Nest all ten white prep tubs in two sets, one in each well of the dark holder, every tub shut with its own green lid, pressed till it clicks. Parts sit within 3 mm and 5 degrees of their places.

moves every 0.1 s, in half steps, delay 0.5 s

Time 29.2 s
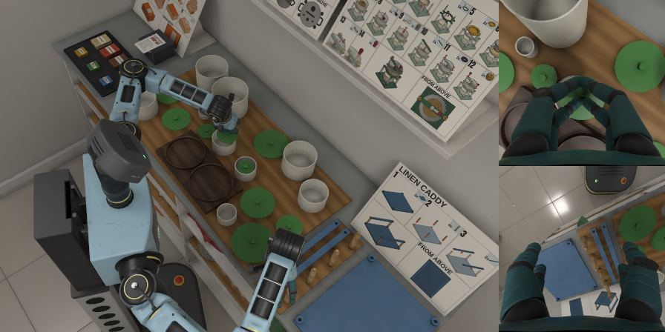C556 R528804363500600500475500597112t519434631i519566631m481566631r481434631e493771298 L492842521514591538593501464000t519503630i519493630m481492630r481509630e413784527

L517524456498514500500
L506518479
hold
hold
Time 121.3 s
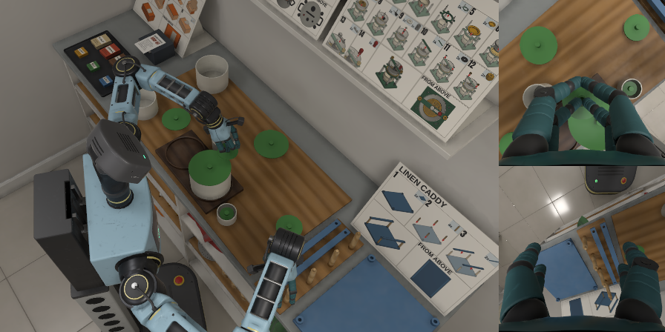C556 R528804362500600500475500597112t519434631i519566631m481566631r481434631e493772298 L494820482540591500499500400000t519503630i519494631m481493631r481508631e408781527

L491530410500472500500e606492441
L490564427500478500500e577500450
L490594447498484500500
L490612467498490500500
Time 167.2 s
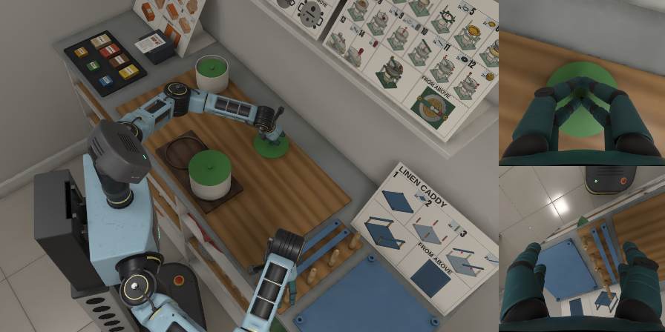C556 R528804362500600500475500597112t519434631i519566631m481566631r481434631e493771298 L534861527524591533580500440000t519504630i519495631m481492631r481508632e445799516

L433450587
L429454592
L427456592
L427456592
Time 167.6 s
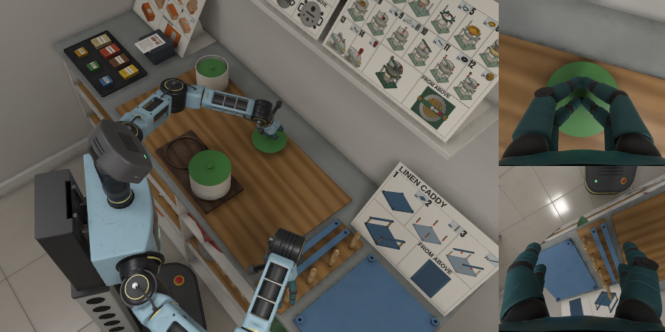C556 R528804362500600500475500597112t519434631i519566631m481566631r481434631e493771298 L531855531524591533580500440000t519504630i519495631m481492631r481508632e442797518

L427458592
L427458592
L427460592
L427460592
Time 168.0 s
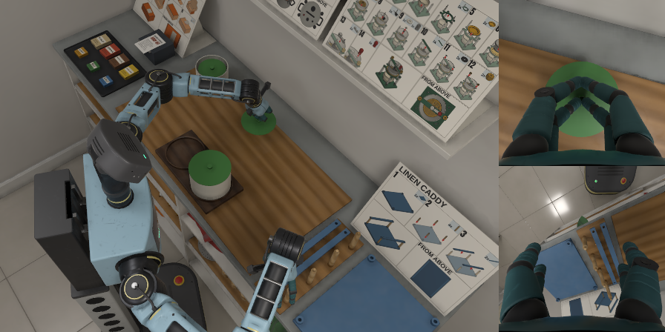C556 R528804363500600500475500597112t519434631i519566631m481566631r481434631e493771298 L519846546525591533580500440000t519504630i519495631m481492631r481508632e431792524

L427462592
L425468594
L425474594
L424484596
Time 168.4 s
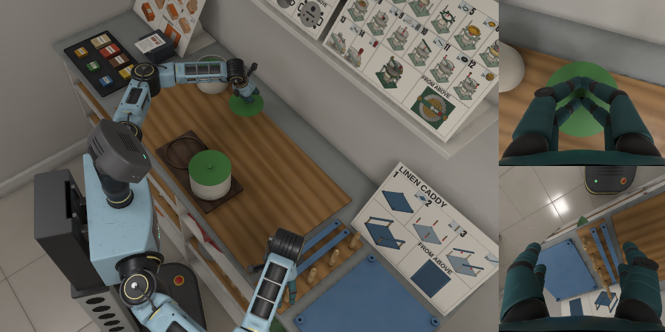C556 R528804363500600500475500597112t519434631i519566631m481566631r481434631e493771298 L507839563524591533580500440000t519504630i519495631m481492631r481508632e420787526

L424490596
L424494596
L427500592
L433508586
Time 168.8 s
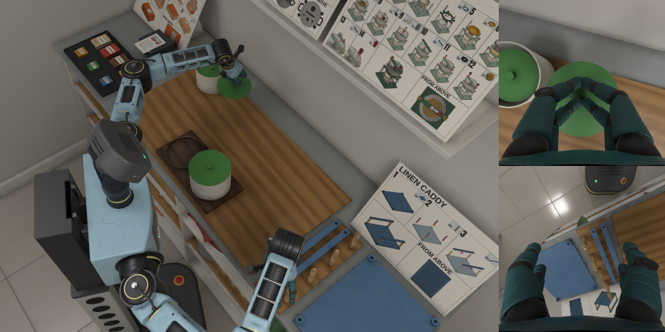C556 R528804363500600500475500597112t519434631i519566631m481566631r481434631e493771298 L494833579524591532580500440000t519504630i519495631m481492631r481508632e413784527

L445514568
L462520544
L480518520
hold
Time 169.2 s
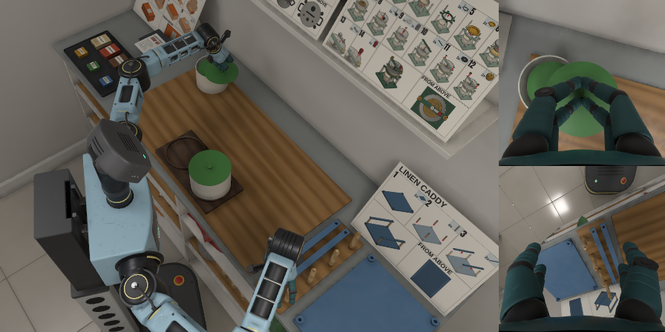C556 R528804363500600500475500597112t519434631i519566631m481566631r481434631e493771298 L481832597524592532580500440000t519504630i519495631m481492631r481508632e411784527

L498502500
hold
hold
hold
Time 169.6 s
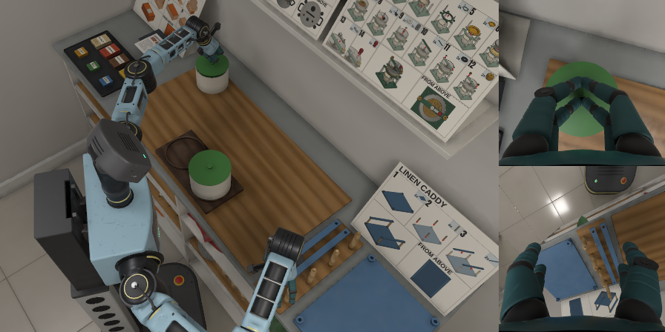C556 R528804363500600500475500597112t519434631i519566631m481566631r481434631e493771298 L472835608525592532580499440000t519504630i519495631m481492631r481508632e416785527

L500502496
L500504496
L500510496
L500512496
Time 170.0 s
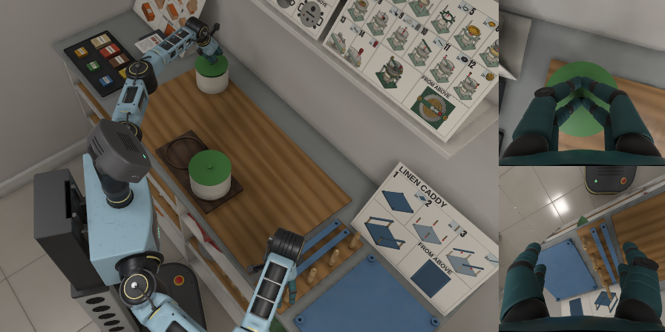C556 R528804363500600500475500597112t519434631i519566631m481566631r481434631e493771298 L472836609524591533580500440000t519504630i519495631m481492631r481508632e417785526

L500516496
L500518498
L500520500
L500524500
hold
